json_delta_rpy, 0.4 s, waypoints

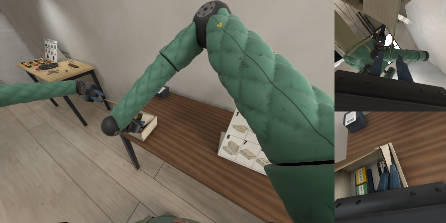R 598 154 128, 68 -39 -63, -58 -81 -12, 2. L 695 396 234, -46 -88 -9, 56 -37 74, 30. Base. Head 0 41. Camera 147 8 618, 75 0 -67, 0 -100 1

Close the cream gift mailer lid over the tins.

{"right": {"position": {"x": 0.2, "y": 0.0, "z": -0.3}, "rotation": {"roll": 0.0, "pitch": -0.2, "yaw": 0.0}, "grip": 0.00}, "left": {"position": {"x": 0.0, "y": -7.0, "z": 2.0}, "rotation": {"roll": -2.9, "pitch": 5.8, "yaw": -1.4}}}
